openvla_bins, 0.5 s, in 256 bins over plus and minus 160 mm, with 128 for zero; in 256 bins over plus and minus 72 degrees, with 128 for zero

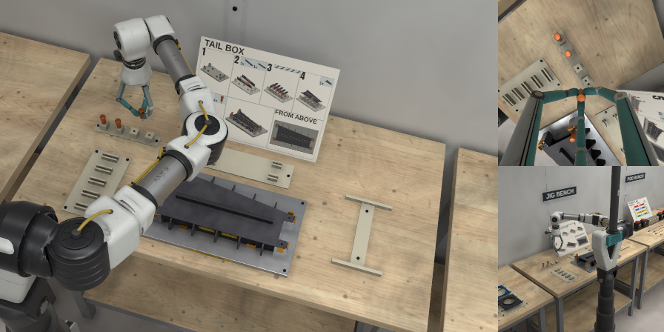R -312 -155 1691, -6 58 81, 97 -14 17, 10, tips 0 -11 199, 10 5 200, -10 6 200. Base. Camera 1446, 6 -58 -81

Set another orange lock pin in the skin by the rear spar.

208 175 100 128 128 128 0 128 128 128 128 128 128 128 128 128 128 128 128
